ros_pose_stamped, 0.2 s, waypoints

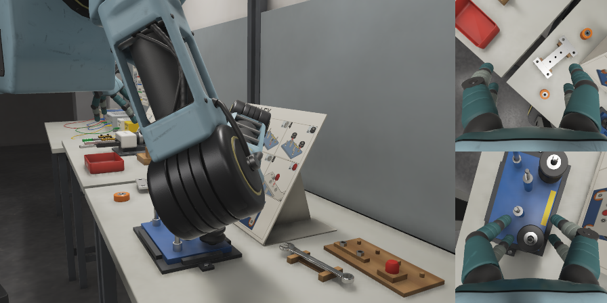R 310 -88 73, 0 48 -88, 100 0 0, 59, tips 19 -38 131, 19 37 131, -19 38 131, -19 -38 131. L 400 425 229, 42 20 -88, 42 -91 0, 112, tips 19 66 131, 19 -66 131, -19 -66 131, -19 66 131. Base. Camera -180 -676 353, 67 72 -19, 73 -68 0
right_pose: {position: {x: 0.3104, y: -0.0882, z: 0.0726}, orientation: {x: -0.684, y: -0.686, z: -0.177, w: 0.175}}
right_gripper: {position: 0.0589}
right_thumb: {thumb_x: 0.0188, thumb_y: -0.0376, thumb_z: 0.1310}
right_index: {index_x: 0.0186, index_y: 0.0375, index_z: 0.1308}
right_middle: {middle_x: -0.0186, middle_y: 0.0382, middle_z: 0.1312}
right_ring: {ring_x: -0.0186, ring_y: -0.0383, ring_z: 0.1310}
left_pose: {position: {x: 0.3997, y: 0.4245, z: 0.2292}, orientation: {x: -0.947, y: -0.210, z: -0.236, w: 0.054}}
left_gripper: {position: 0.1117}
left_thumb: {thumb_x: 0.0186, thumb_y: 0.0661, thumb_z: 0.1311}
left_index: {index_x: 0.0186, index_y: -0.0660, index_z: 0.1311}
left_middle: {middle_x: -0.0186, middle_y: -0.0660, middle_z: 0.1311}
left_ring: {ring_x: -0.0186, ring_y: 0.0661, ring_z: 0.1310}
base: {forward: 0.0000, left: 0.0000, turn_left: 0.000}

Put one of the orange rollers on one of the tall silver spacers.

right_pose: {position: {x: 0.3137, y: -0.1049, z: 0.0934}, orientation: {x: -0.708, y: -0.661, z: -0.183, w: 0.169}}
right_gripper: {position: 0.0592}
right_thumb: {thumb_x: 0.0187, thumb_y: -0.0379, thumb_z: 0.1310}
right_index: {index_x: 0.0186, index_y: 0.0376, index_z: 0.1309}
right_middle: {middle_x: -0.0186, middle_y: 0.0379, middle_z: 0.1312}
right_ring: {ring_x: -0.0186, ring_y: -0.0381, ring_z: 0.1310}
left_pose: {position: {x: 0.3995, y: 0.4246, z: 0.2292}, orientation: {x: -0.947, y: -0.210, z: -0.237, w: 0.054}}
left_index: {index_x: 0.0186, index_y: -0.0662, index_z: 0.1310}
left_middle: {middle_x: -0.0186, middle_y: -0.0662, middle_z: 0.1310}
base: {forward: -0.0001, left: 0.0001, turn_left: 0.000}
